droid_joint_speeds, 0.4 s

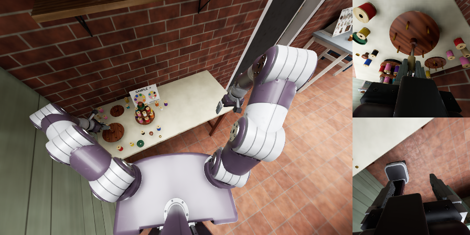R joints 25 16 24 105 0 36 -25, 385 -339 1132, 0 0 -100, 0 -100 0, 94. L joints 47 62 22 67 46 38 51, 453 458 939, 33 -30 -89, 68 74 0, 21. Torso joints 880. Base. Camera 10 -5 1740, 51 -5 -86, -10 -100 0

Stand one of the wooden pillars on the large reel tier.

[0.00, 0.00, 0.00, 0.00, 0.00, 0.00, 0.00, 0.00, 0.01, 0.32, -0.02, -0.25, 0.05, -0.03, -0.07, 0.88, 0.000, 0.000, 0.000, 0.000]
